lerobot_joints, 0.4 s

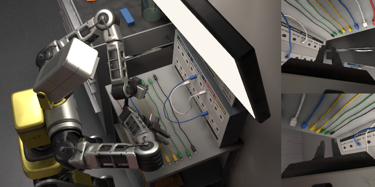R joints 111 29 -124 130 -128 92 -45, 437 -170 89, 66 -34 -67, 48 88 2, 22. L joints 121 6 -114 117 -98 99 -35, 410 81 151, 57 48 -67, -65 76 -1, 22. Torso joints 328. Base. Camera 123 -915 1603, 15 54 -83, 96 -28 -1
{"right_j1.pos": 111.4, "right_j2.pos": 28.7, "right_j3.pos": -123.7, "right_j4.pos": 130.2, "right_j5.pos": -128.2, "right_j6.pos": 91.6, "right_j7.pos": -45.1, "right_grip.pos": 20, "left_j1.pos": 120.7, "left_j2.pos": 6.1, "left_j3.pos": -113.8, "left_j4.pos": 116.8, "left_j5.pos": -98.5, "left_j6.pos": 98.7, "left_j7.pos": -35.1, "left_grip.pos": 20, "t1.pos": 327.9, "forward.pos": 0.0, "left.pos": 0.0, "turn_left.pos": 0.0}

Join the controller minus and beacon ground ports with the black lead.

{"right_j1.pos": 105.0, "right_j2.pos": 25.3, "right_j3.pos": -123.0, "right_j4.pos": 120.3, "right_j5.pos": -122.9, "right_j6.pos": 97.4, "right_j7.pos": -35.1, "right_grip.pos": 20, "left_j1.pos": 112.0, "left_j2.pos": 8.3, "left_j3.pos": -122.8, "left_j4.pos": 113.1, "left_j5.pos": -99.0, "left_j6.pos": 99.4, "left_j7.pos": -22.5, "left_grip.pos": 20, "t1.pos": 328.0, "forward.pos": 0.1, "left.pos": 0.0, "turn_left.pos": 0.0}
